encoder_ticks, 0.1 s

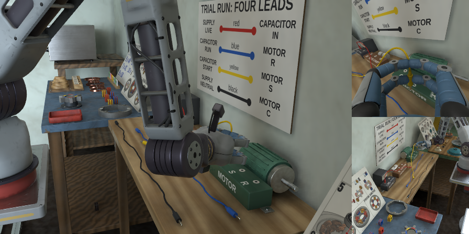R joints 39 41 129 101 74 -74, 806 -108 126, 77 60 -24, 59 -80 -11, 0, tips 18 -7 130, 18 4 130, -18 10 129, -18 -10 129. Torso joints 380. Base. Camera 448 -727 404, 32 90 -29, 94 -34 0
2488,2519,3518,3198,2889,1208,0,18,-7,130,18,4,130,-18,10,129,-18,-10,129,380,0,0,2048

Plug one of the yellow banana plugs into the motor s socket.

2452,2562,3570,3394,2998,1096,0,18,13,113,18,-24,103,-18,-18,107,-18,19,107,380,0,0,2048
